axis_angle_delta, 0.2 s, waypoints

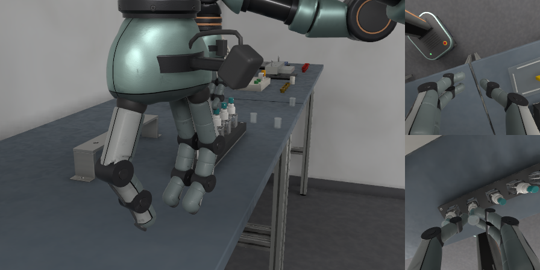R 408 -231 976, 0 -1 -100, -58 -81 1, 9, tips 0 -15 145, 12 11 146, -12 13 146. L 421 334 1013, 0 0 -100, 60 80 0, 26, tips 0 22 146, 12 -21 146, -12 -21 147. Base. Camera 374 656 1164, 5 -96 -28, -100 -5 0

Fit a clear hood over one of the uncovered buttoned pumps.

right position: -0.1 0.0 -0.6; rotation: 0.95 -0.29 -0.12 0.1; gripper: 0.0; thumb: 0.0 1.4 -0.6; index: 0.0 -1.1 -0.4; middle: 0.0 -1.0 -0.4
left position: 0.0 0.1 0.0; rotation: -0.98 -0.19 0.07 0.2; gripper: 2.6; thumb: 0.0 0.1 0.0; index: 0.0 0.0 0.0; middle: 0.0 -0.1 0.0
base: 0.0 0.1 0.0
